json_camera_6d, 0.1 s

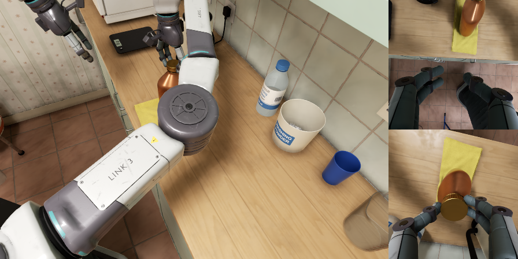R -67 -207 782, 2 60 80, -66 -60 46, 36, tips 0 -27 145, 12 25 146, -12 28 146. L -306 -219 691, 27 46 85, 46 71 -53, 33, tips 0 26 146, 12 -24 146, -12 -24 146. Camera 700, 3 -61 -79
{"right": {"position": [-0.067, -0.207, 0.782], "rotation": [-0.755, 0.535, -0.380, -0.656, -0.599, 0.460], "gripper": 0.036, "thumb": [0.000, -0.027, 0.145], "index": [0.012, 0.025, 0.146], "middle": [-0.012, 0.028, 0.146]}, "left": {"position": [-0.306, -0.219, 0.691], "rotation": [0.848, -0.529, 0.019, 0.456, 0.712, -0.533], "gripper": 0.033, "thumb": [0.000, 0.026, 0.146], "index": [0.012, -0.024, 0.146], "middle": [-0.012, -0.024, 0.146]}}

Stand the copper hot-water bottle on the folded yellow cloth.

{"right": {"position": [-0.067, -0.205, 0.786], "rotation": [-0.755, 0.536, -0.379, -0.656, -0.599, 0.459], "gripper": 0.021, "thumb": [0.000, -0.002, 0.136], "index": [0.012, 0.007, 0.141], "middle": [-0.012, 0.008, 0.141]}, "left": {"position": [-0.306, -0.219, 0.691], "rotation": [0.848, -0.529, 0.019, 0.456, 0.712, -0.533], "gripper": 0.034, "thumb": [0.000, 0.026, 0.146], "index": [0.012, -0.025, 0.146], "middle": [-0.012, -0.024, 0.147]}}
